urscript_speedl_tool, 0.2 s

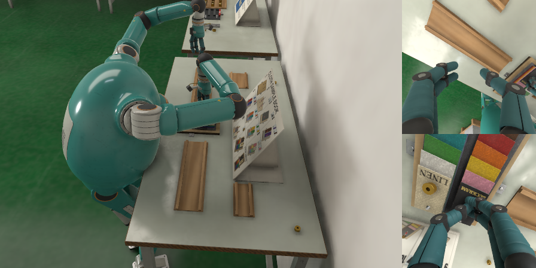R 23 901 1281, 0 100 1, -38 -1 93, 0, tips 0 0 143, 12 1 145, -12 -1 144. L -8 770 1577, 0 100 0, 44 0 -90, 40, tips 0 29 145, 12 -28 146, -12 -28 146. Base. Camera 1813, 1 64 77, 100 -1 0

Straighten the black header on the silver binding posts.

speedl(in_tool([0.001, 0.004, 0.002, 0.00, 0.00, -0.72]), a=5) # right
rq_move(255) # right
set_thumb([0.000, 0.000, 0.000]) # right
set_index([0.000, 0.000, 0.000]) # right
set_middle([0.000, 0.000, 0.000]) # right
speedl(in_tool([0.000, 0.000, 0.000, 0.00, 0.00, 0.00]), a=5) # left
rq_move(175) # left
set_thumb([0.000, 0.000, 0.000]) # left
set_index([0.000, 0.000, 0.000]) # left
set_middle([0.000, 0.000, 0.000]) # left
set_base([0.000, 0.000, 0.00])
